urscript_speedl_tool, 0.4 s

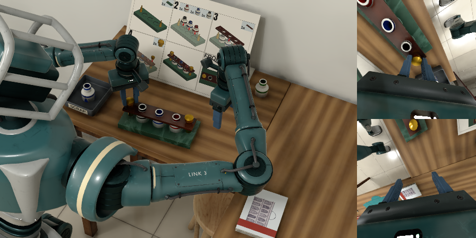R 150 1209 1068, 0 100 0, 56 0 83, 77. L -123 1324 1223, 0 100 1, -95 0 -32, 26. Base. Camera 1412, 1 76 65, 100 -2 0

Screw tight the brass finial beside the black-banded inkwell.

speedl(in_tool([0.000, 0.000, 0.000, 0.00, 0.00, 0.00]), a=5) # right
rq_move(77) # right
speedl(in_tool([0.000, 0.000, 0.001, 0.01, 0.00, 1.50]), a=5) # left
rq_move(203) # left
set_base([0.000, 0.000, 0.000])
